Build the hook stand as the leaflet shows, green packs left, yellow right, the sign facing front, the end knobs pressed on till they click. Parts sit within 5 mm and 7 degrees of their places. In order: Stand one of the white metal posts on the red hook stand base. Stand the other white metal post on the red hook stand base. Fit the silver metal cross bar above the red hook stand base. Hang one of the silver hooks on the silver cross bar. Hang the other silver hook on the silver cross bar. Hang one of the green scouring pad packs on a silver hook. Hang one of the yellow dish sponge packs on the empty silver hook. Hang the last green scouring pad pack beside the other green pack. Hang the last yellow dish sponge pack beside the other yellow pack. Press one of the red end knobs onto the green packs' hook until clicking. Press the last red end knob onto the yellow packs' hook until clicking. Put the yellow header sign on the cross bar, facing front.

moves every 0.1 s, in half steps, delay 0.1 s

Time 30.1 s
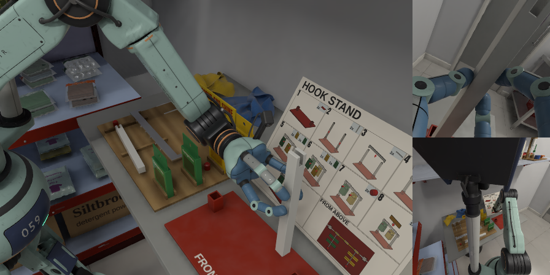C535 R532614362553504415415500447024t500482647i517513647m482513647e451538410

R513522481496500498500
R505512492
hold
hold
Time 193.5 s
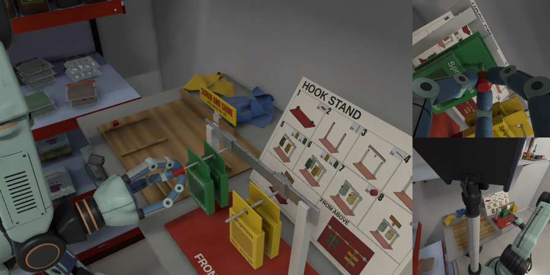C535 R483614382585494553544450425013t500487646i515507647m490510647e428532359

R502498502
R502498504
R504500504
R504500502
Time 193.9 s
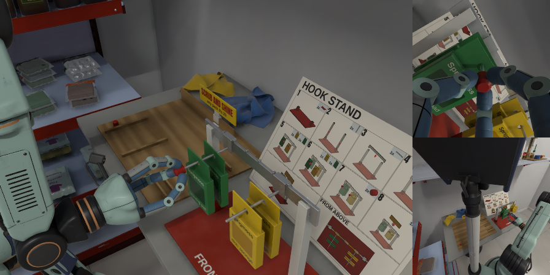C535 R484614382585494553544451425013t500487646i515507647m490510647e428531359

R504500502
R504498502
hold
R502500502
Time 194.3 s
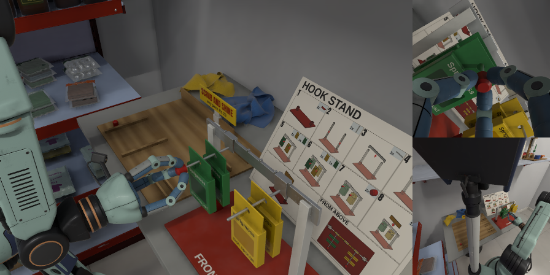C535 R485614383585494553544451425013t500487646i515507647m490510647e429531360

hold
hold
R502500502
R504498504
R506496504
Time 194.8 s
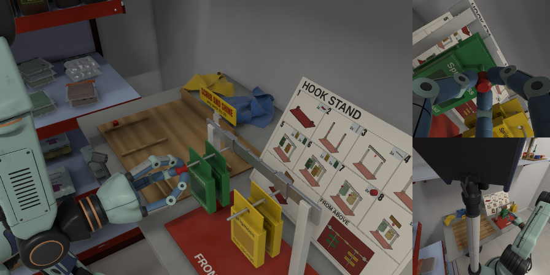C535 R485614383585494553544451425013t500487646i515507647m490510647e429531360

R506496504
hold
hold
R506500506
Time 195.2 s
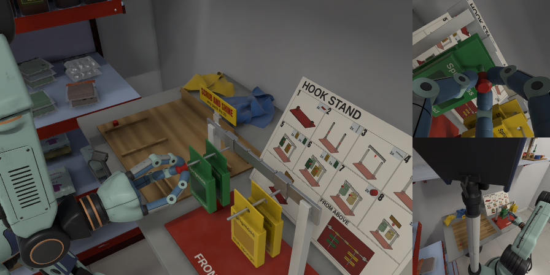C535 R485613383585494553544451425013t500488646i515507647m490510646e429531360

R508500505
R510502505
R512502505
hold
hold
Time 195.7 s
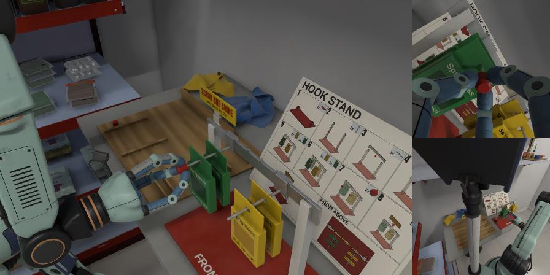C535 R485614383585494553544451425012t500488646i515507647m491510646e429531361

hold
R506500504
R502500502
R500500502
R498500500
R496502498
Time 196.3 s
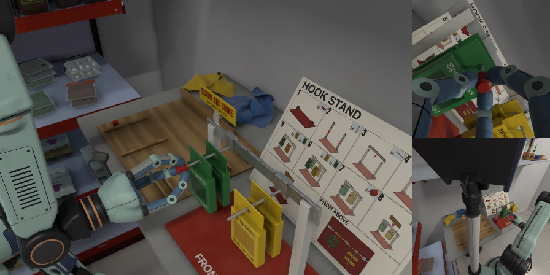C535 R485614383585494553544451425013t500488646i515507647m490510646e429531360

R496502498
R496502496
R496502496
hold
